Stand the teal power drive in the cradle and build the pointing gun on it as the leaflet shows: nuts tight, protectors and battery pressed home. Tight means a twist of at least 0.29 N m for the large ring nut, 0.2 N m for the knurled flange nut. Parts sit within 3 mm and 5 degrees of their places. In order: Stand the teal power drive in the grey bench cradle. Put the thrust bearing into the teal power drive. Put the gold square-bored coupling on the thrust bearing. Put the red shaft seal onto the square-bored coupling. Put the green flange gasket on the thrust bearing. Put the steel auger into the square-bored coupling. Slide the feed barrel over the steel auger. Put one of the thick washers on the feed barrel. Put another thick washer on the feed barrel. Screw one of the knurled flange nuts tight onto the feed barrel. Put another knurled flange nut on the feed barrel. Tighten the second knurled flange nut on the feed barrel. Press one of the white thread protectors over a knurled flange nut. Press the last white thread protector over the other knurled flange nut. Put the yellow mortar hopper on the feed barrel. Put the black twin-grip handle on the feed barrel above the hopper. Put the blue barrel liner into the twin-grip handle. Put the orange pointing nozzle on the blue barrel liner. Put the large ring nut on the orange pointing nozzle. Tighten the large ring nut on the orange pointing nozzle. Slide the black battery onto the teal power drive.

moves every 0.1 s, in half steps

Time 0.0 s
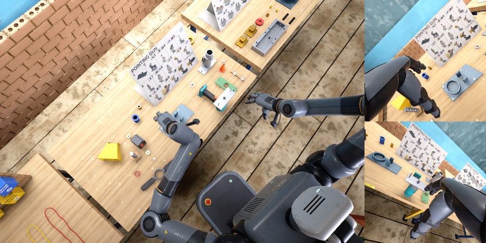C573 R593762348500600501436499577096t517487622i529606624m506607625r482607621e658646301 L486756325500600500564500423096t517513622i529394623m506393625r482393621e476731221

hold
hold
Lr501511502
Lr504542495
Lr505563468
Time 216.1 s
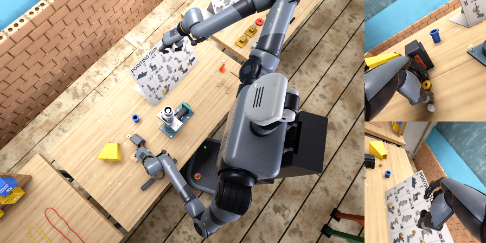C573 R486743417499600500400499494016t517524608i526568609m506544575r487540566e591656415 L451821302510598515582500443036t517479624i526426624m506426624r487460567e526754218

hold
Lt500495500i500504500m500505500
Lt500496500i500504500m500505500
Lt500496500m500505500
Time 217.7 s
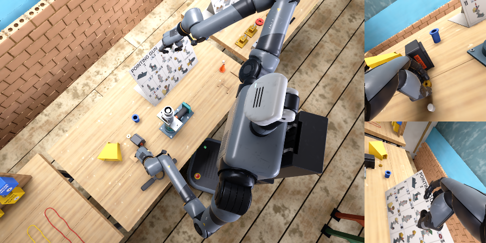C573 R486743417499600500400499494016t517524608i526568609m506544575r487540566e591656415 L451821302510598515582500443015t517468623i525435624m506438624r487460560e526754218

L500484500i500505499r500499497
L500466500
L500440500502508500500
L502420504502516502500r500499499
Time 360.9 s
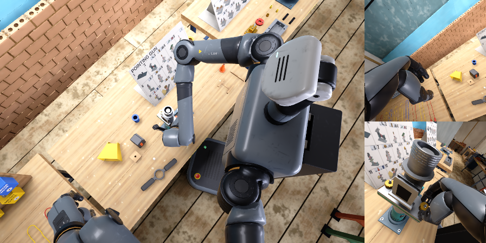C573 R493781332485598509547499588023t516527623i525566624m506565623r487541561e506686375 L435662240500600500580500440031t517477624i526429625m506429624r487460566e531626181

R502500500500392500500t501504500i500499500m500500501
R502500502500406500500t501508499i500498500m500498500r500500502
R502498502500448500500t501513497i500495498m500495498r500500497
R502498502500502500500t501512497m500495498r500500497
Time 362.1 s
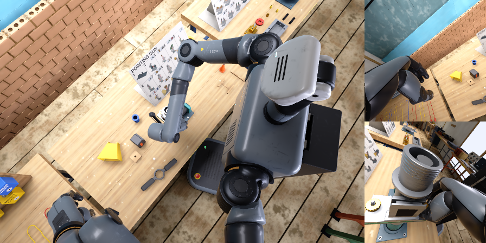C573 R494781332493598517592499540017t516530624i525563624m506562624r487540559e510691378 L435662240500600500580500440031t517477624i526429625m506429624r487460566e531626181

R504500500500446500500t501499500i500502500m500502500
R504500500500408500500t501499500i500503500m500503500
R502500500500394500500t500499500i500504500m500503500
R502500502500390500500t500502500i500499501m500499501r500500507e472458488
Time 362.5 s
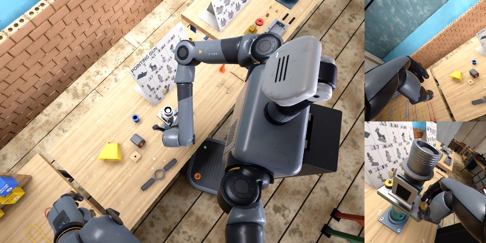C573 R494781332485598510547499588023t517527624i525567624m506566624r487540560e507687376 L435662240500600500580500440031t517477624i526429625m506429624r487460566e531626181

R502500502500392500500t500506499i500499501m500499501r500501506
R502498502500406500500t500510498i500497500m500497500r500501502
R502498502500450500500t499501500i500499500m500499500r500501500
R502500502500502500500i500499500r500500501
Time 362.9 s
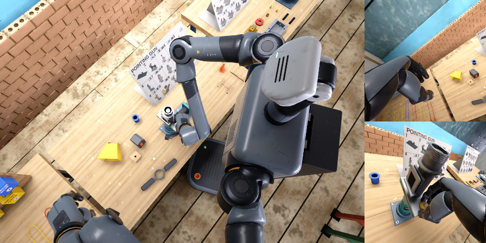C573 R493780332482598501497498600019t517529624i525565625m506564624r487541565e503679374 L435662240500600500580500440031t517477624i526429625m506429624r487460566e531626181

R502500500500556500500
R500500500500592500500
R498500500500604500500t500502499r500500501
R498502498500606500500
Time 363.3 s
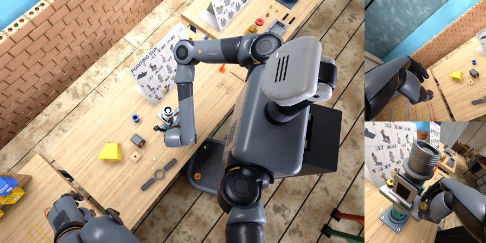C573 R494780332486598512560499580019t516528624i525564625m506564624r487540567e506686375 L435662240500600500580500440031t517477624i526429625m506429624r487460566e531626181

R498502498500606500500t501503499i500499500
R498500500500592500500t501499500i500503500m500504500
R500500502500550500500t501496500i501505500m500506500
R502500502500498500500t501496500m500505500
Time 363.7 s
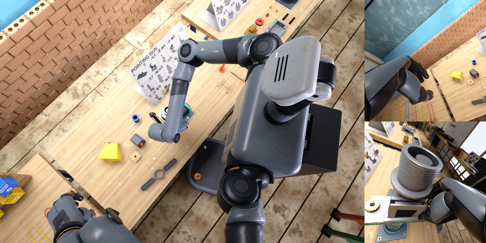C573 R494781332493598517592499540025t517526624i525568625m506568624r487540567e510691378 L435662240500600500580500440031t517477624i526429625m506429624r487460566e531626181

R502500500500444500500t501496500
R502498498500408500500t500499500
R502498500500394500500
R502500502500392500500
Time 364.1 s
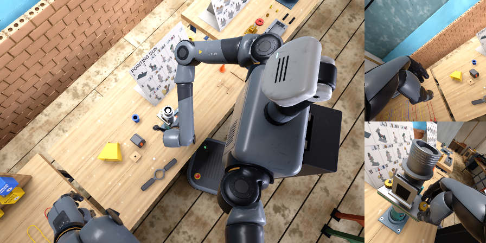C573 R494781332485598510547499588029t517524624i526569625m506569625r487540567e507687376 L435662240500600500580500440031t517477624i526429625m506429624r487460566e531626181

R502500502500392500500
R502500504500408500500
R502500502500450500500
R500500500500484500500
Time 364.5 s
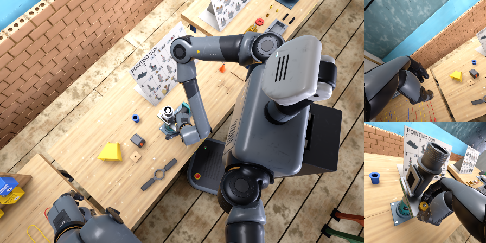C573 R494781332482598501494498600029t517524624i526569625m506569625r487540567e503680375 L435661240500600500580500440031t517477624i526429625m506429624r487460566e531626181

hold
hold
Rt500504500i500495500m500496500
R500498502t500505500i499494500m500495500
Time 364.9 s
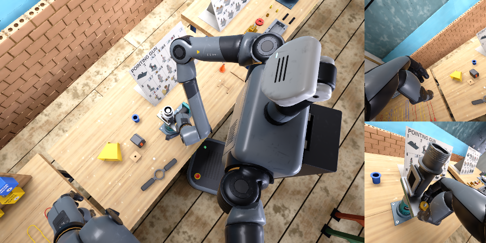C573 R494781332482598501494498600025t517526624i525567625m506567625r487540567e503680375 L435662240500600500580500440031t517477624i526429625m506429624r487460566e531626181

R500498502500504500500t500505500m500495500
R500500500500514500500t500504499i500498499m500498499r500500499
R500502500500550500500t501508498i500497499m500497499r500500497
R498500498500586500500t501513496i500495498m500496498
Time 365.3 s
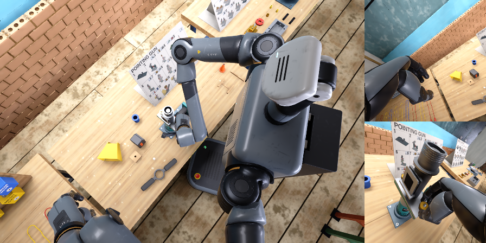C573 R494781332483598505521498598018t516529623i525563624m506563624r487540565e504682375 L435662240500600500580500440031t517477624i526429625m506429624r487460566e531626181

R498500500500602500500r500500497
R500500500500606500500i500494498m500496498r500500497
R500500500500606500500m500496499r500500497
R500500502500598500500t502508498i500496499m500497499
